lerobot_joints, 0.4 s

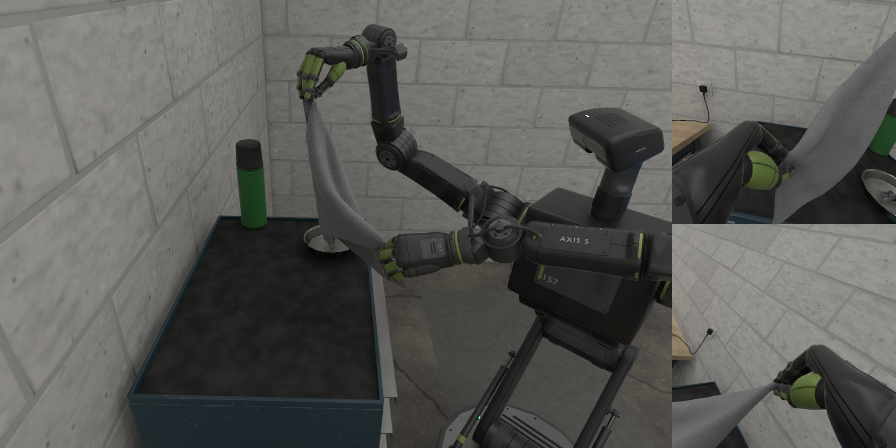R joints 142 66 -69 71 76 -88 6, 422 -516 447, 60 -5 -80, 79 -10 60, 0, tips 17 46 124, 23 56 127, 6 43 123, -12 46 122, -28 49 109. L joints 126 2 -107 88 72 -20 110, 458 -255 193, -8 -75 -66, -91 32 -25, 0, tips 17 -40 125, 21 -53 127, 7 -49 126, -13 -46 122, -28 -49 109. Torso joints 349. Camera 1040 188 673, -61 -62 -49, -72 70 2
{"right_j1.pos": 141.5, "right_j2.pos": 66.4, "right_j3.pos": -68.7, "right_j4.pos": 70.9, "right_j5.pos": 75.8, "right_j6.pos": -88.1, "right_j7.pos": 6.2, "right_grip.pos": 0, "right_thumb_x.pos": 17.1, "right_thumb_y.pos": 45.8, "right_thumb_z.pos": 124.3, "right_index_x.pos": 23.2, "right_index_y.pos": 56.2, "right_index_z.pos": 127.2, "right_middle_x.pos": 6.4, "right_middle_y.pos": 42.9, "right_middle_z.pos": 123.3, "right_ring_x.pos": -12.3, "right_ring_y.pos": 46.5, "right_ring_z.pos": 122.0, "right_little_x.pos": -27.6, "right_little_y.pos": 48.7, "right_little_z.pos": 109.2, "left_j1.pos": 126.4, "left_j2.pos": 2.4, "left_j3.pos": -107.0, "left_j4.pos": 88.3, "left_j5.pos": 72.3, "left_j6.pos": -20.3, "left_j7.pos": 110.5, "left_grip.pos": 0, "left_thumb_x.pos": 16.7, "left_thumb_y.pos": -39.8, "left_thumb_z.pos": 124.9, "left_index_x.pos": 21.3, "left_index_y.pos": -53.5, "left_index_z.pos": 126.6, "left_middle_x.pos": 6.6, "left_middle_y.pos": -49.0, "left_middle_z.pos": 126.4, "left_ring_x.pos": -12.6, "left_ring_y.pos": -46.5, "left_ring_z.pos": 121.9, "left_little_x.pos": -27.5, "left_little_y.pos": -49.0, "left_little_z.pos": 109.3, "t1.pos": 349.5}

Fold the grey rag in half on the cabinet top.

{"right_j1.pos": 141.7, "right_j2.pos": 73.1, "right_j3.pos": -68.9, "right_j4.pos": 72.3, "right_j5.pos": 75.8, "right_j6.pos": -92.6, "right_j7.pos": 2.3, "right_grip.pos": 0, "right_thumb_x.pos": 19.5, "right_thumb_y.pos": 79.8, "right_thumb_z.pos": 105.6, "right_index_x.pos": 19.5, "right_index_y.pos": 31.2, "right_index_z.pos": 116.5, "right_middle_x.pos": 4.7, "right_middle_y.pos": 37.3, "right_middle_z.pos": 119.8, "right_ring_x.pos": -12.3, "right_ring_y.pos": 46.4, "right_ring_z.pos": 122.0, "right_little_x.pos": -27.7, "right_little_y.pos": 48.9, "right_little_z.pos": 109.1, "left_j1.pos": 139.9, "left_j2.pos": 1.0, "left_j3.pos": -106.5, "left_j4.pos": 90.1, "left_j5.pos": 88.0, "left_j6.pos": -29.9, "left_j7.pos": 93.1, "left_grip.pos": 0, "left_thumb_x.pos": 20.2, "left_thumb_y.pos": -76.7, "left_thumb_z.pos": 104.9, "left_index_x.pos": 19.3, "left_index_y.pos": -30.2, "left_index_z.pos": 116.1, "left_middle_x.pos": 5.6, "left_middle_y.pos": -37.1, "left_middle_z.pos": 119.1, "left_ring_x.pos": -12.6, "left_ring_y.pos": -47.0, "left_ring_z.pos": 121.9, "left_little_x.pos": -27.3, "left_little_y.pos": -49.2, "left_little_z.pos": 109.3, "t1.pos": 348.6}
